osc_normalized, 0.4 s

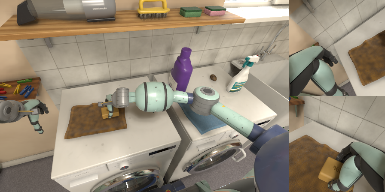R 591 226 74, -1 25 -97, 100 1 -1, 49, tips 15 14 124, 21 78 126, 4 79 126, -12 79 122. L 531 480 172, 1 0 -100, -100 0 -1, 80, tips 15 1 125, 21 -95 126, 4 -95 125, -12 -95 122. Camera 105 215 652, 66 -24 -71, -30 -95 4

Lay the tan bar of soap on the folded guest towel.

[0.079, 0.124, -0.190, -0.003, 0.001, -0.087, 0.28, 0.000, 0.000, 0.000, 0.000, 0.000, 0.000, 0.000, 0.000, 0.000, 0.000, 0.000, 0.000, 0.000, 0.000, 0.000, 0.000, 0.000, 0.000, -0.68, 0.000, 0.000, 0.000, 0.000, 0.000, 0.000, 0.000, 0.000, 0.000, 0.000, 0.000, 0.000]
